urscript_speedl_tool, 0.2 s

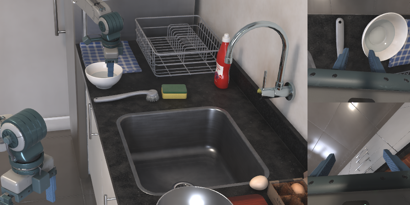R -236 762 850, 0 100 0, 52 0 85, 110. L -135 848 1742, -4 97 24, -15 -25 96, 44. Camera 1847, 2 49 87, 100 -4 0

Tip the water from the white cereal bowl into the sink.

speedl(in_tool([0.000, 0.000, 0.000, 0.00, 0.00, 0.00]), a=5) # right
rq_move(0) # right
speedl(in_tool([0.014, 0.023, 0.018, -0.05, 0.01, -0.17]), a=5) # left
rq_move(153) # left
